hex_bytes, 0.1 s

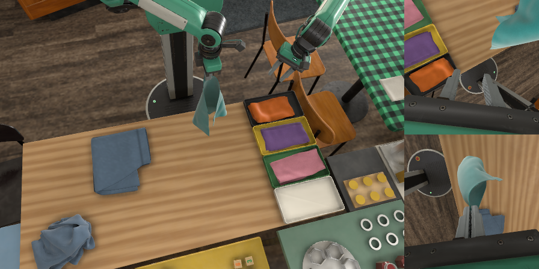R 45 775 569, 0 100 0, 25 0 -97, 2. L 312 848 633, -36 93 -11, -89 -30 35, 40. Base. Camera 1293, 3 91 41, 100 -3 0

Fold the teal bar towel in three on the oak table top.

800800800800800800FA17F87ED84E7BC86E8C1A25800800800
